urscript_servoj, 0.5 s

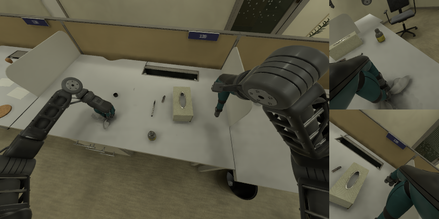R joints 71 33 -43 119 52 -115 58, 495 -129 1001, 0 0 -100, 100 0 0, 96, tips 15 -12 123, 21 106 124, 4 106 125, -13 107 122. L joints 28 59 -21 91 101 -98 -69, 454 375 766, -14 0 -99, 0 100 0, 0, tips 14 -36 125, 20 -49 125, 4 -47 125, -12 -47 122. Torso joints 171. Base. Head 10 58. Camera 227 12 1320, 52 9 -85, 18 -98 0
servoj([1.2415, 0.5776, -0.7537, 2.0812, 0.9086, -2.0109, 1.0117]) # right
rq_move(0) # right
set_thumb([0.015, -0.012, 0.123]) # right
set_index([0.021, 0.106, 0.124]) # right
set_middle([0.004, 0.106, 0.125]) # right
set_ring([-0.013, 0.107, 0.122]) # right
servoj([0.4959, 1.0368, -0.3595, 1.5910, 1.7706, -1.7042, -1.2099]) # left
rq_move(255) # left
set_thumb([0.014, -0.036, 0.125]) # left
set_index([0.020, -0.049, 0.125]) # left
set_middle([0.004, -0.047, 0.125]) # left
set_ring([-0.012, -0.047, 0.122]) # left
set_torso([0.171])
set_base([0.000, 0.000, 0.0000])
set_head([0.1762, 1.0190])

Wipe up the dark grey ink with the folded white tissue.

servoj([0.5041, 1.0242, -0.3670, 1.5921, 1.7634, -1.7023, -1.2007]) # left
set_thumb([0.016, -0.054, 0.119]) # left
set_index([0.020, -0.040, 0.121]) # left
set_middle([0.004, -0.044, 0.124]) # left
set_base([0.000, 0.000, -0.0001])
